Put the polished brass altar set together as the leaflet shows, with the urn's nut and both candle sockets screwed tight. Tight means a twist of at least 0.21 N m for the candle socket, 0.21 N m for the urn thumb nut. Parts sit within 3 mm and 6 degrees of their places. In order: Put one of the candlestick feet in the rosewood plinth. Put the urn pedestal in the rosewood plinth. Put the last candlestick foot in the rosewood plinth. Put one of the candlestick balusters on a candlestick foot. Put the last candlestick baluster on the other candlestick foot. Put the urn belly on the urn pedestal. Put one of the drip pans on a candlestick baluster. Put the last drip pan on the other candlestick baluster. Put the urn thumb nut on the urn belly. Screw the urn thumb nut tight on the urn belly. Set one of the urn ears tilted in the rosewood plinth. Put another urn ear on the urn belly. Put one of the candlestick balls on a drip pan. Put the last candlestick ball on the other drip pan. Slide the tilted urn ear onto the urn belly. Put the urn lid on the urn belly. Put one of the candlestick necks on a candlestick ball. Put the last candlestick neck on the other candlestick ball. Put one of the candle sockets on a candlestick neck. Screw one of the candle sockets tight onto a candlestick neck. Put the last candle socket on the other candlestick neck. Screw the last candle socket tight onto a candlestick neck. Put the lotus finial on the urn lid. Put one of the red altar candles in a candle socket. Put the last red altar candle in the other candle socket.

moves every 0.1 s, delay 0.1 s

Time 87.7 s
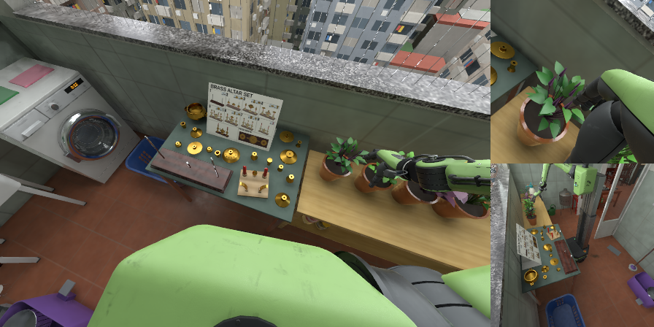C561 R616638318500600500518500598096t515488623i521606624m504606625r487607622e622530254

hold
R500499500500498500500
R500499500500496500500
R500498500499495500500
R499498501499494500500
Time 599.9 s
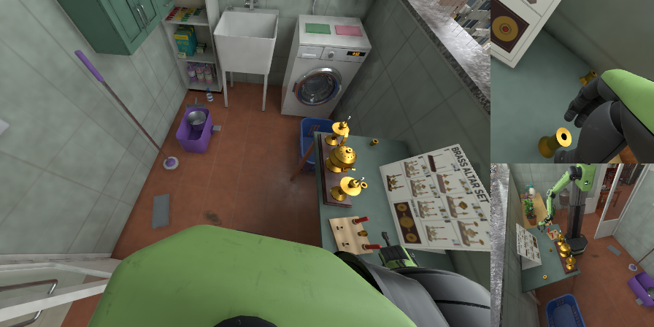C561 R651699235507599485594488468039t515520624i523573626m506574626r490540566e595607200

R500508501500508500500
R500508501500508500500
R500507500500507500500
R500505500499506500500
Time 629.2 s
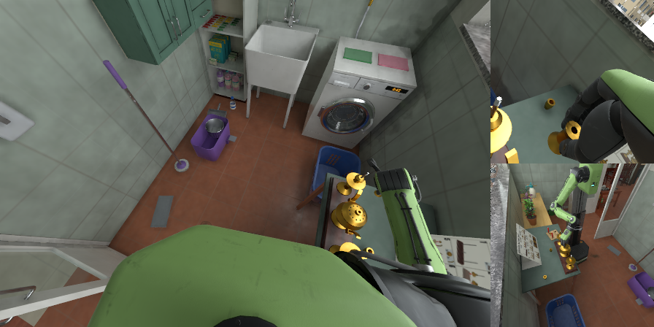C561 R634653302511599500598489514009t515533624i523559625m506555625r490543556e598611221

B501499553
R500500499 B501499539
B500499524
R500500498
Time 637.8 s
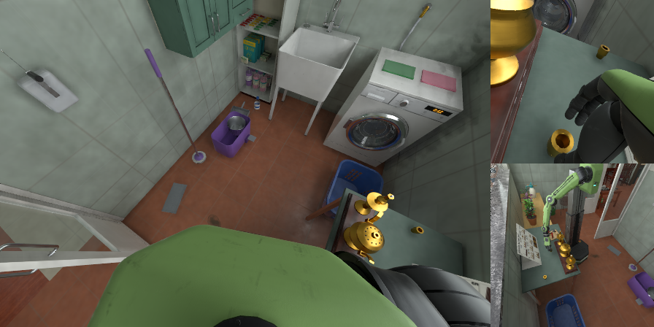C561 R646708224491599511576500565045t514517624i524577626m506577626r490540566e594601190

R500514500500508500500
R501511500500506500500
R501507500500503500500
R500503500
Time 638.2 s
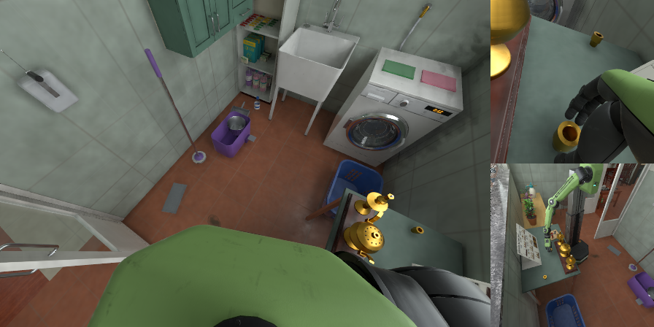C561 R646713224492599512583500556045t514517624i524577626m506577626r490540566e591606194

hold
Rt501506500i500495500m500495500
Rt501507500m500494500
Ri500495500m500494500
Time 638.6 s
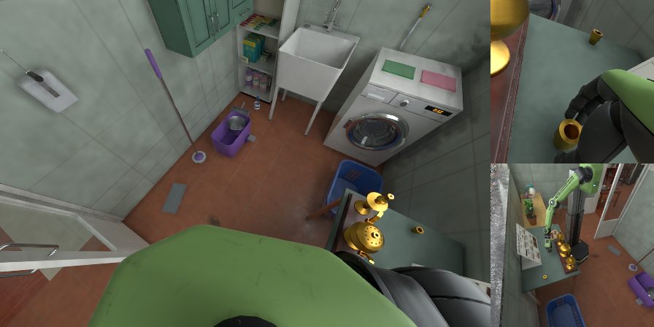C561 R646714224492599512583500555040t515519624i524574626m506575626r490540566e591607194

Rt500505500i500494500m500494500
Rt500504500i500494500m500494500
Rt500504500i500494500m500494500
Rt500499500i500499500m500494499
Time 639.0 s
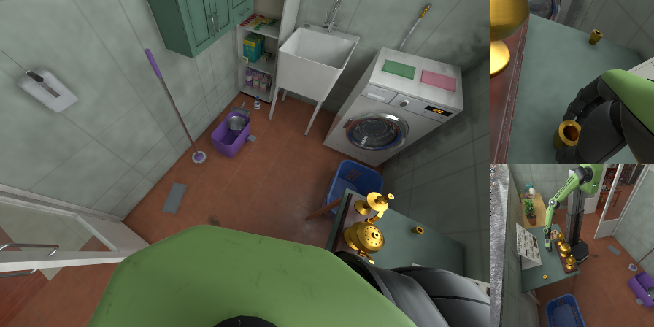C561 R646714224492599512583500555028t515525625i524568626m506568626r490540566e591607194

Rt501511497i499495498m500494497r500500499
Rt502523493i498489497m499490496r500500497
Rt502525492i498489497m499491496
Rt501522493i499490497r500500497
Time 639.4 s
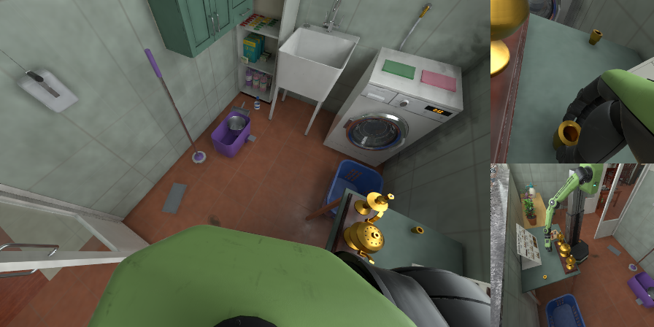C561 R646714224492599512583500555025t515526624i524567625m506566625r490540564e591607194

Ri499488497m500490496r500500497
hold
Rt502522494r500500497
hold
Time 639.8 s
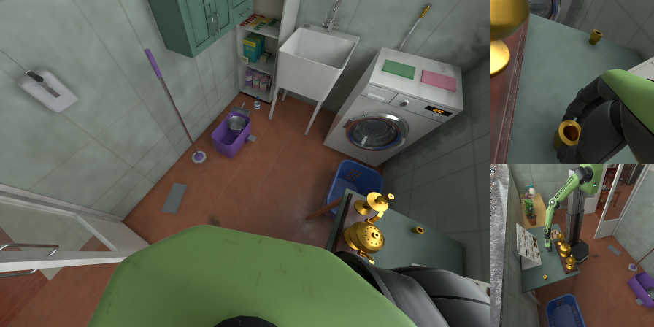C561 R646714224492599512583500555024t515527624i524566626m506566625r490540561e591607194

R500499500t502523493m500489496r500501497
R500496500500498500500i498488496r500501497
R500492500500496500500t502524492
R501488500500494500500r500501498
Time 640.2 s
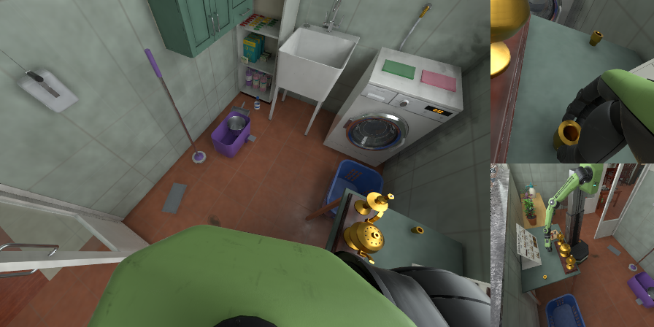C561 R646713224492599512582500557024t515527624i524566625m506566625r490541557e591607194

R500486500500493500500t503525491i498487496m499488495
R500485500500492500500t503527491m499487495r500501499
R500485500500492500500t504529489i498485495m499486494
R500486500500492500500t504530489r500501500
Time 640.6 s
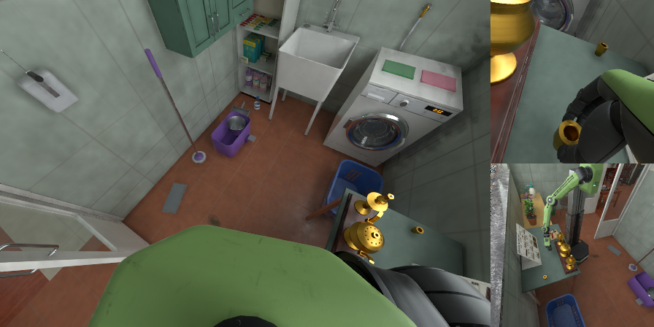C561 R646708224491599511576500565024t515527624i524566625m506566625r490542556e594602190

R499488500500493500500
R499493500i497484495
hold
hold
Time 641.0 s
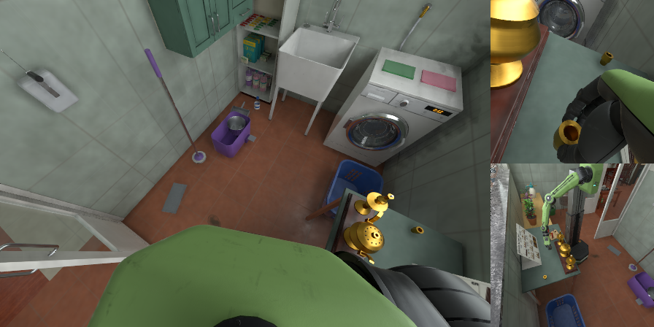C561 R646704225490599510571500571024t515527624i524566625m506566625r490543556e596597188

hold
hold
B500500499
B500500498
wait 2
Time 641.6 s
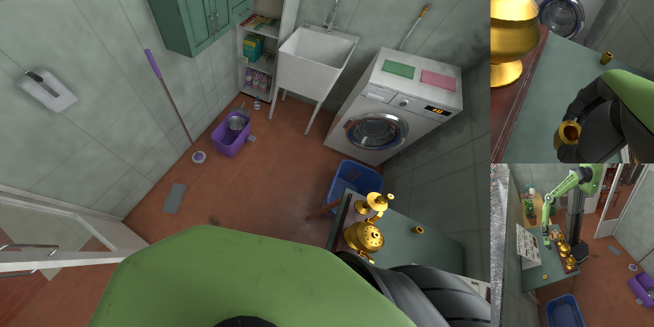C561 R646704224490599510571500571024t515527624i524566625m506566625r490543556e596597188

hold
R501493502500496500500
R502485505500492500500
R505476513499490500500
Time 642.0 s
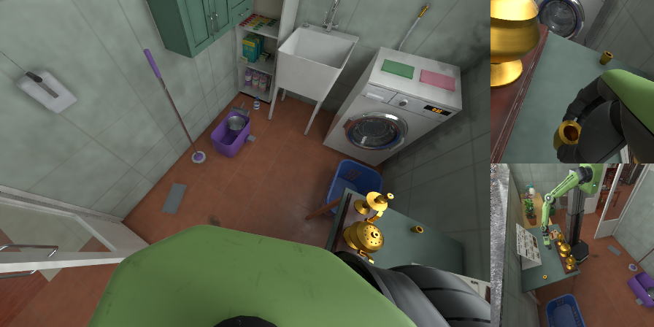C561 R646703225490599510569500572024t515527624i524566625m506566625r490543556e597596188

R505471523499489501500
R505468534500490501500
R505468542500492501500
R506469546500494501500
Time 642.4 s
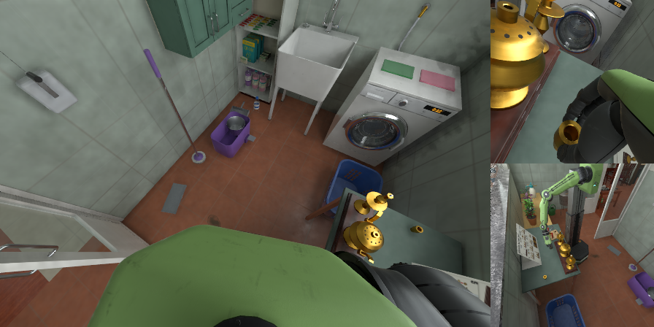C561 R648692234488599507558501582024t515527624i524566625m506566625r490543556e605585189

R506471547
R505475547501503500500
R503479546501509499500
R502484540501514498500
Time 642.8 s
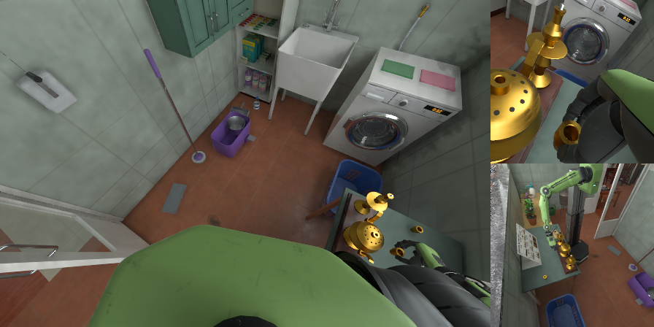C561 R650680253487599507555502584024t515527624i524566625m506566625r490543556e615574197

R501488533502517497500
R500491526503518496500
R500492521503518495500
R500493517503518495500
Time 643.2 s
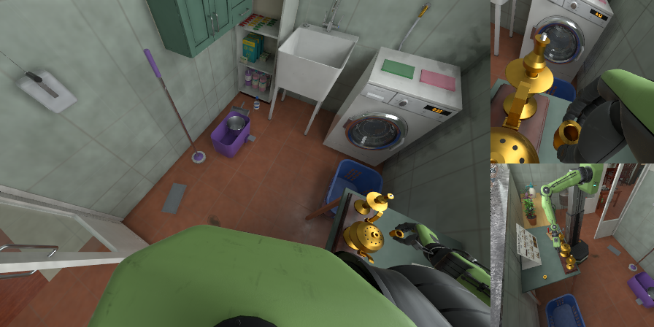C561 R651675267493599511572498569024t515527624i524566625m506566625r490543556e617573201

R499493515503518495500
R499492514503518495500
R498492514503518496500
R498491514504518496500
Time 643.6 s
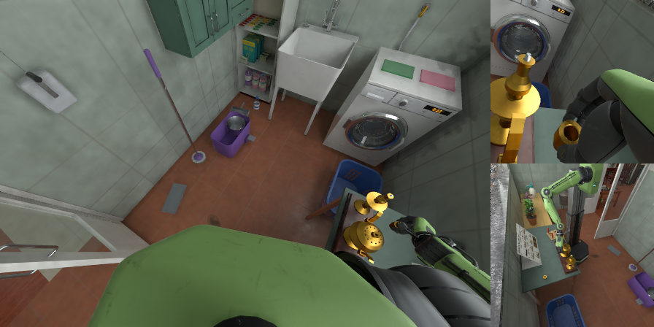C561 R651672274503599516587489547024t515527624i524566625m506565625r490543556e615578201

R499491513504518497500
R499490514504518497500
R499489515503518498500
R501489515503518498500
